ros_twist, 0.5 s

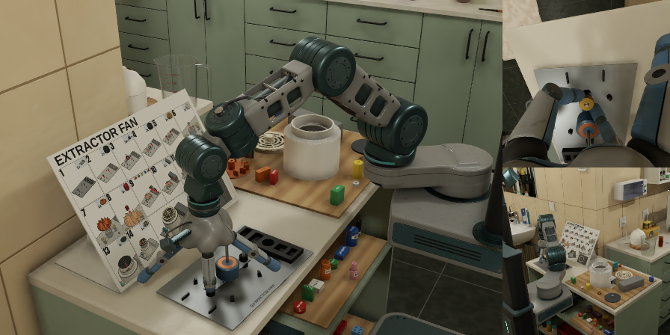R 389 523 45, -1 -1 -100, 60 -80 0, 19, tips 0 -17 156, 125 0 137, 0 21 159, -127 0 135. Base. Camera -175 1287 797, 46 -75 -47, -86 -51 -1

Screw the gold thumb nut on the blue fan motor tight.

twist: {linear: {x: 0.000, y: 0.000, z: -0.002}, angular: {x: 0.00, y: 0.00, z: 0.18}}
gripper: {position: 0.017}
thumb: {thumb_x: 0.000, thumb_y: -0.025, thumb_z: 0.015}
index: {index_x: 0.000, index_y: 0.000, index_z: 0.000}
middle: {middle_x: 0.000, middle_y: 0.020, middle_z: 0.008}
ring: {ring_x: 0.000, ring_y: 0.000, ring_z: 0.000}
cmd_vel: {linear: {x: 0.000, y: 0.000}, angular: {z: 0.000}}
